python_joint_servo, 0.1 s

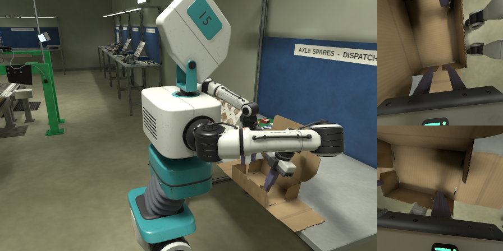R joints 97 32 -114 101 109 -63 60, 397 -85 53, -19 21 -96, -1 -98 -21, 0. L joints 97 31 -106 105 91 -76 -17, 438 111 85, 4 0 -100, -100 1 -4, 46. Torso joints 360. Base. Camera -296 -893 700, 36 87 -34, 92 -39 0
right.servo_j([1.687, 0.558, -1.990, 1.759, 1.904, -1.097, 1.041])
right.gripper.move(0.000)
left.servo_j([1.696, 0.541, -1.855, 1.837, 1.580, -1.320, -0.299])
left.gripper.move(0.046)
torso.move(0.360)
base.move(0.000, 0.000, 0.000)

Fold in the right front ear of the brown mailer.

right.servo_j([1.743, 0.687, -1.936, 1.848, 1.908, -1.089, 1.017])
left.servo_j([1.678, 0.542, -1.866, 1.831, 1.575, -1.308, -0.304])
left.gripper.move(0.048)
